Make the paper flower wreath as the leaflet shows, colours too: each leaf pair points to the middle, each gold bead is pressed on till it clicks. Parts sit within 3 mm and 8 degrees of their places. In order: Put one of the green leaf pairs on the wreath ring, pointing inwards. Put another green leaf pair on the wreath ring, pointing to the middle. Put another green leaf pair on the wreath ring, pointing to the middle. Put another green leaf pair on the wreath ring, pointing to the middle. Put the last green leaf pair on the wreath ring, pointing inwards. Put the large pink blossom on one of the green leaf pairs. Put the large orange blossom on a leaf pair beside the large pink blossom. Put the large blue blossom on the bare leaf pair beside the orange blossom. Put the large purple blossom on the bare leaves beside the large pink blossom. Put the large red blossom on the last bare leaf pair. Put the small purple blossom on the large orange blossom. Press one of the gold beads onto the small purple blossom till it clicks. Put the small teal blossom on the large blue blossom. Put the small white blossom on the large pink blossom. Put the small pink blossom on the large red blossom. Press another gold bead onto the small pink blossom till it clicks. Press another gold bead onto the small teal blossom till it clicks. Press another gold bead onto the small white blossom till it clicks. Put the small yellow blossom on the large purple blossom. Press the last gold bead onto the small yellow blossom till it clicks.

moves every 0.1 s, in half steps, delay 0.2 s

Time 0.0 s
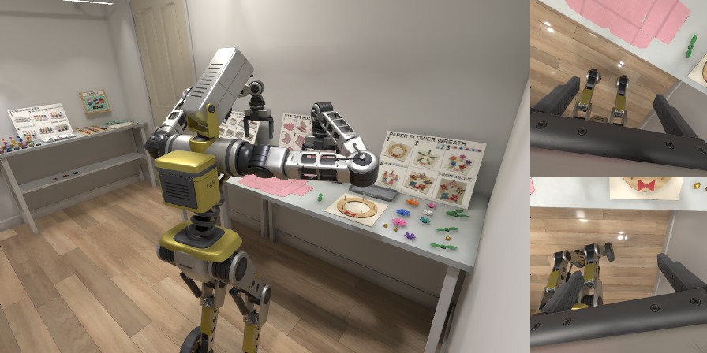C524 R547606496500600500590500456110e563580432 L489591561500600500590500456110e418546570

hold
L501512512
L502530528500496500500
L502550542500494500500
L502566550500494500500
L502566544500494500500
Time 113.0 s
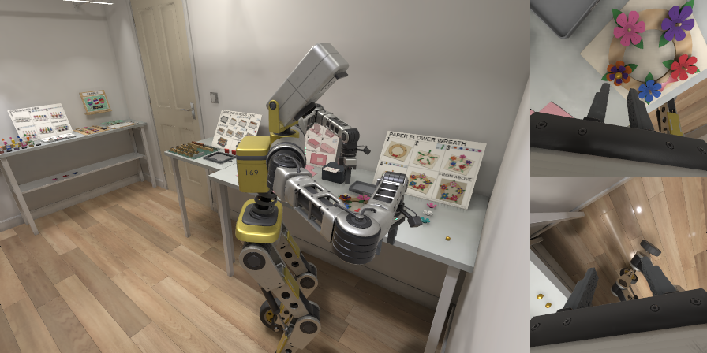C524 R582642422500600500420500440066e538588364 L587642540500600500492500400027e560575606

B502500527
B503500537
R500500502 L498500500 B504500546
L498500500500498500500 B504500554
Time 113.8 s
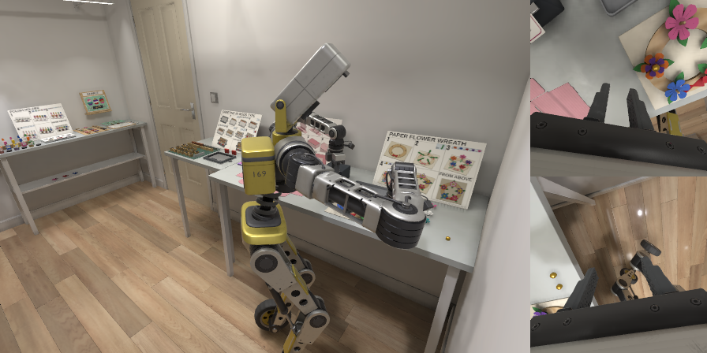C524 R598642442500600500436500423066e565588374 L575642558500600500516500401027e537576615

L498500500 B506500579
B506500578
B506501577
B506501574
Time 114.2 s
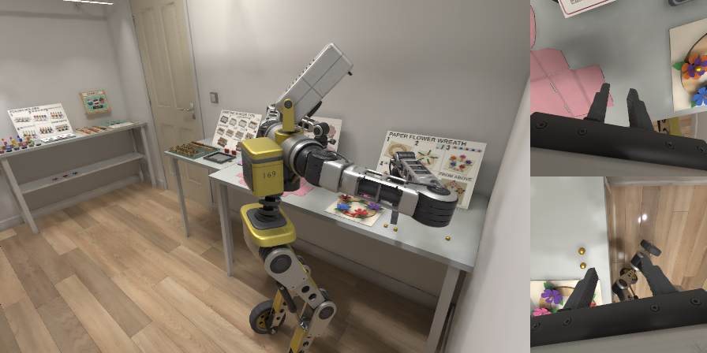C524 R609642466500600500456500410066e593588392 L559642573500600500538500408027e510576620

B505500570
B505500564
B504500558
L502500500 B504500549
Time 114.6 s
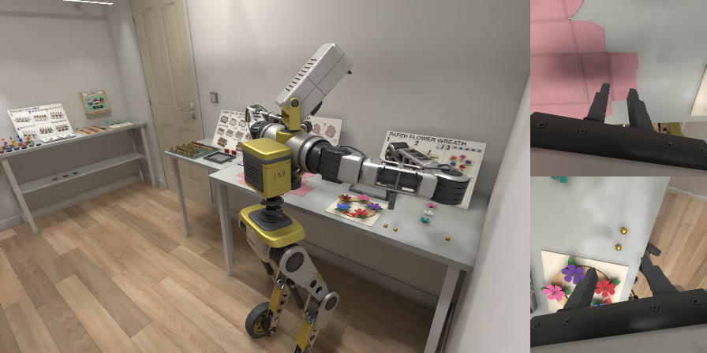C524 R614642490500600500476500403066e615588415 L542642584500600500558500418027e482576618

B503500540
R500500498 B502500530
B501500520
B501500509
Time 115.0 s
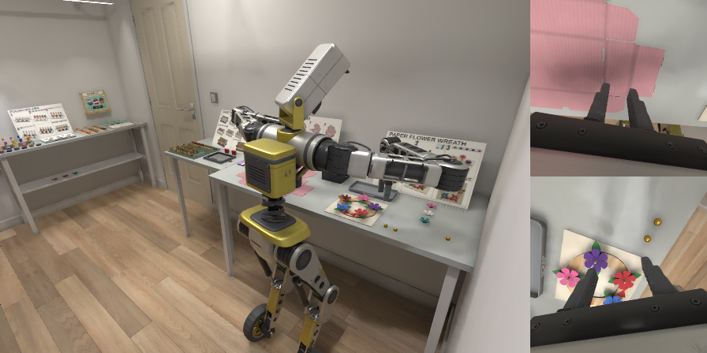C524 R615642505500600500490500400066e627588433 L530642588500600500569500427027e464576613

R500500498 L502500500
hold
hold
hold
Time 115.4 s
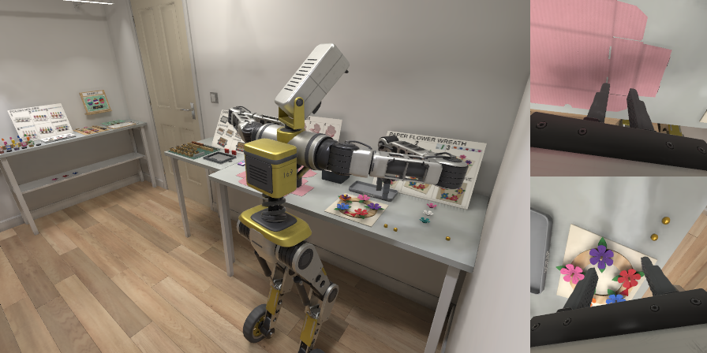C524 R614642508500600500493500400066e629588437 L528642589500600500571500429027e460576612

hold
R519504492500498500486
R541510485500496500500
R560516479500494500500
R574520474500494500500
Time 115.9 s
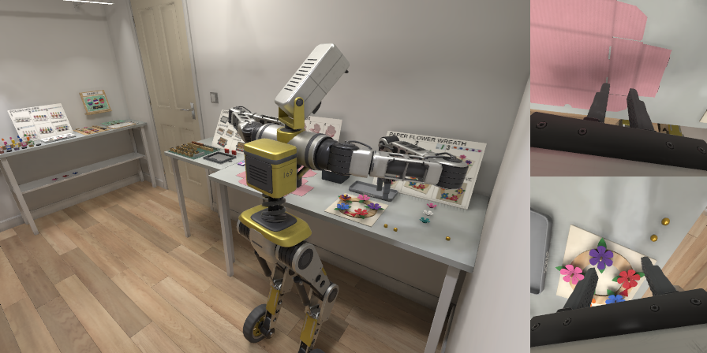C524 R616643507500600500494500400057e629588436 L528642589500600500571500429027e461575612

R584524469500494500500
R586528469500492500500
R586532469500492498500
R582536471500494498500
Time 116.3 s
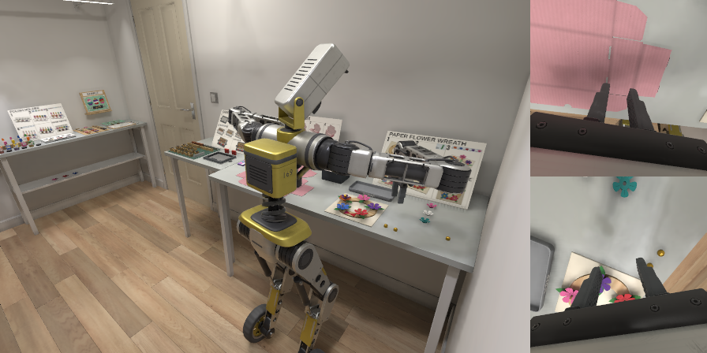C524 R631647502499600500498500400052e626588430 L528642589500600500571500429027e461575612

R572540474500494500500
R560540479500492500500
R543534484500494498500
R527526492500496498500
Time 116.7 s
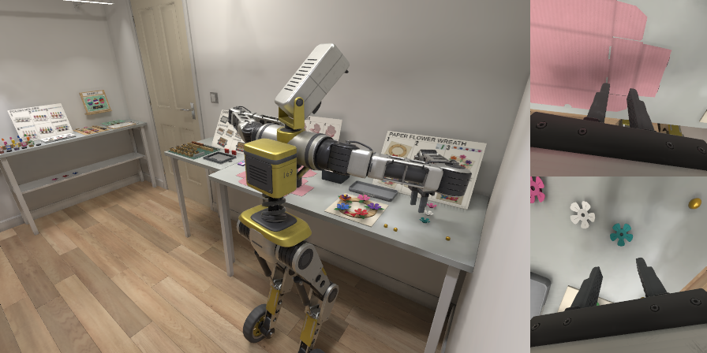C524 R649655495499600500503500400052e625590428 L528642589500600500571500429027e461575612

R514514495
hold
hold
hold
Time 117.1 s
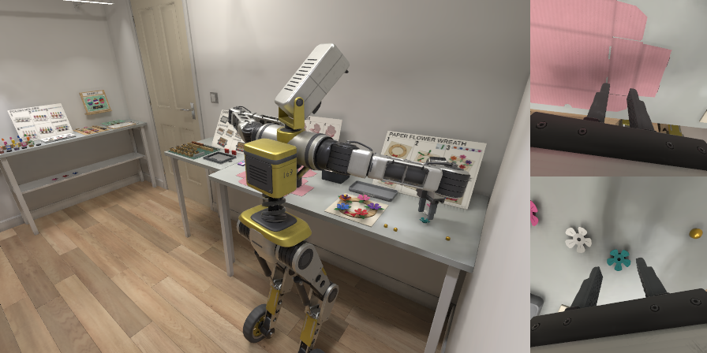C524 R656661493500600500507500400052e626592429 L528642589500600500571500429027e461575612

R502514500
R504526500
R502530500
R500524500
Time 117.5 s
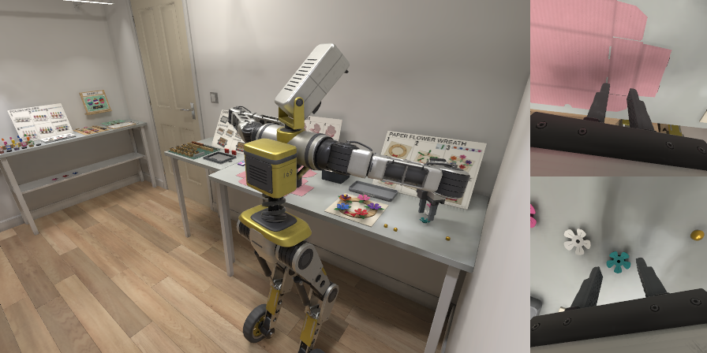C524 R656663493500600500507500400052e626592429 L528642589500600500571500429027e461575612

R500516500
hold
R500502500
R498502500502500500480
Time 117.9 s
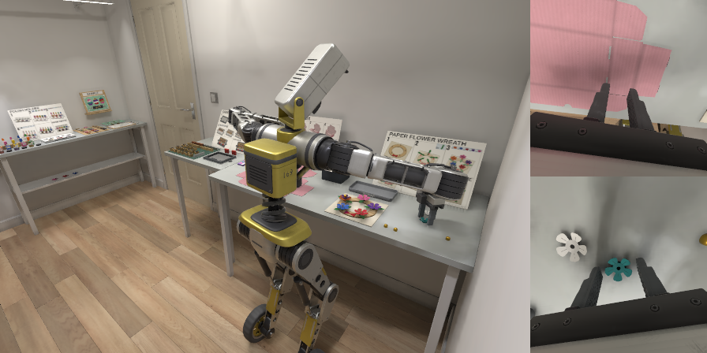C524 R656667493500600500507500400052e626594430 L528642589500600500571500429027e461575612

hold
R500500500500500500500
hold
hold
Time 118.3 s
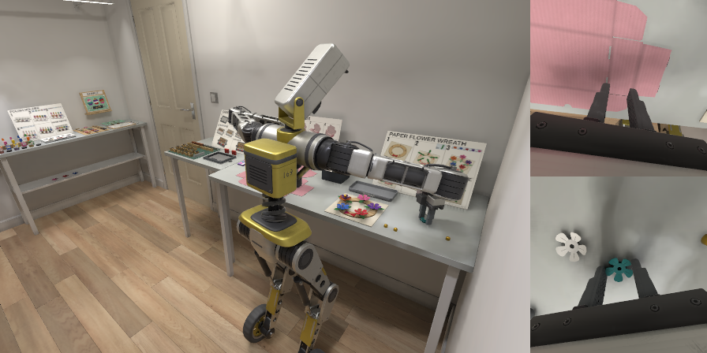C524 R656667493500600500507500400038e626594430 L528642589500600500571500429027e461575612

hold
R498476502500500500490
R492452505500498500500
R467442515500496500500
R440448527500492500500e502480498
